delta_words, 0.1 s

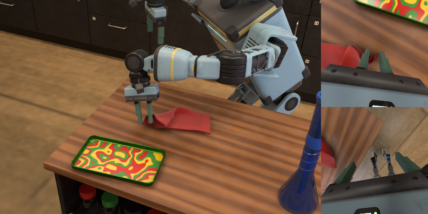R -14 686 1473, 0 100 0, -35 0 94, 110. L -44 855 1143, 12 94 -32, -97 19 17, 26. Camera 891, 1 57 82, 100 -1 0

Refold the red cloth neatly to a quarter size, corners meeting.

R right 0 L up 15 near 14 tipaway 3 ccw 2 tipleft 2 close 3
